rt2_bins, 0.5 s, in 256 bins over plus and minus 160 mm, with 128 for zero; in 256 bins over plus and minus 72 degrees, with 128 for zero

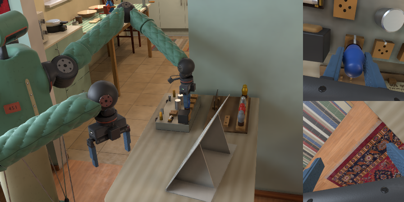R 797 68 330, 0 0 -100, 0 100 0, 110. L 382 775 108, -1 0 -100, -51 86 0, 33. Base. Camera 1647 -378 972, -73 53 -44, 62 78 -8

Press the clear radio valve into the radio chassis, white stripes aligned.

0 128 128 128 128 128 128 0 128 128 134 128 128 128 147 128 128 128
